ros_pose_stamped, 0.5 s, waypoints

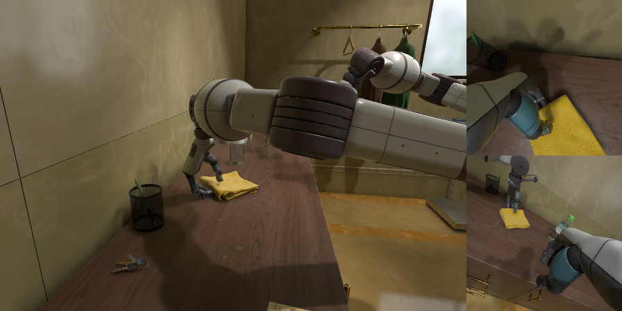R 676 107 193, 0 0 -100, 77 64 0, 30, tips 21 33 153, 30 83 155, 6 83 154. L 774 534 35, 0 -57 -82, -2 -82 57, 35, tips 21 -30 153, 30 -86 155, 6 -86 154. Camera 22 978 387, 79 -55 -28, -57 -82 0
right_pose: {position: {x: 0.6765, y: 0.1073, z: 0.1933}, orientation: {x: -0.427, y: -0.904, z: -0.001, w: 0.001}}
right_gripper: {position: 0.0299}
right_thumb: {thumb_x: 0.0211, thumb_y: 0.0328, thumb_z: 0.1530}
right_index: {index_x: 0.0298, index_y: 0.0828, index_z: 0.1547}
right_middle: {middle_x: 0.0059, middle_y: 0.0834, middle_z: 0.1544}
left_pose: {position: {x: 0.7737, y: 0.5340, z: 0.0348}, orientation: {x: 0.955, y: -0.008, z: 0.000, w: 0.298}}
left_gripper: {position: 0.0351}
left_thumb: {thumb_x: 0.0214, thumb_y: -0.0304, thumb_z: 0.1530}
left_index: {index_x: 0.0297, index_y: -0.0857, index_z: 0.1545}
left_middle: {middle_x: 0.0059, middle_y: -0.0860, middle_z: 0.1545}

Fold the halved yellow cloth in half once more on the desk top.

right_pose: {position: {x: 0.6766, y: 0.1072, z: 0.1933}, orientation: {x: -0.427, y: -0.904, z: -0.001, w: 0.001}}
right_thumb: {thumb_x: 0.0212, thumb_y: 0.0328, thumb_z: 0.1530}
right_index: {index_x: 0.0299, index_y: 0.0837, index_z: 0.1544}
right_middle: {middle_x: 0.0053, middle_y: 0.0830, middle_z: 0.1541}
left_pose: {position: {x: 0.7744, y: 0.5580, z: 0.0865}, orientation: {x: 0.978, y: -0.063, z: -0.002, w: 0.198}}
left_gripper: {position: 0.0449}
left_thumb: {thumb_x: 0.0214, thumb_y: -0.0254, thumb_z: 0.1530}
left_index: {index_x: 0.0297, index_y: -0.0907, index_z: 0.1545}
left_middle: {middle_x: 0.0059, middle_y: -0.0910, middle_z: 0.1545}
